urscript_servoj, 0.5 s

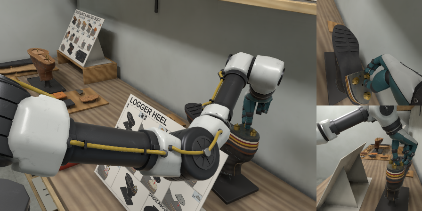R joints 43 50 64 45 -78 -11, 522 -625 237, -1 0 -100, 98 -17 -1, 19, tips 13 29 124, 24 63 125, 6 63 124, -10 41 57, -22 41 52. Torso joints 405. Base. Camera -270 -427 658, 89 9 -44, 12 -99 4
servoj([0.7556, 0.8757, 1.1175, 0.7810, -1.3631, -0.1925])
rq_move(205)
set_thumb([0.013, 0.029, 0.124])
set_index([0.024, 0.063, 0.125])
set_middle([0.006, 0.063, 0.124])
set_ring([-0.010, 0.041, 0.057])
set_little([-0.022, 0.041, 0.052])
set_torso([0.405])
set_base([0.000, 0.000, 0.0000])

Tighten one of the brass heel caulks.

servoj([0.9576, 0.8615, 0.8475, 0.9146, -1.4398, -0.6976])
rq_move(202)
set_thumb([0.015, 0.029, 0.124])
set_index([0.024, 0.064, 0.125])
set_middle([0.006, 0.064, 0.125])
set_ring([-0.010, 0.041, 0.064])
set_little([-0.022, 0.040, 0.055])
set_base([0.000, 0.000, -0.0002])
